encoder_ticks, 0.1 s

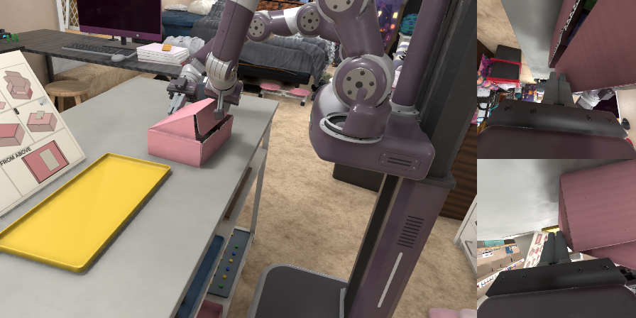R joints 6 69 24 41 -117 -75 51, 579 -47 866, -3 87 -50, -100 -1 3, 4. L joints -11 26 23 115 -84 -42 12, 405 -29 931, 13 -70 -70, 99 7 12, 5. Torso joints 698. Base. Camera 127 912 1283, 20 -86 -47, -96 -28 10
2111,2828,2317,2512,714,1194,2626,4,1923,2347,2314,3356,1095,1571,2185,5,698,0,0,2048

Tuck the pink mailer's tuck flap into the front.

2111,2828,2318,2512,715,1195,2625,7,1922,2360,2330,3346,1119,1569,2154,8,698,0,0,2048
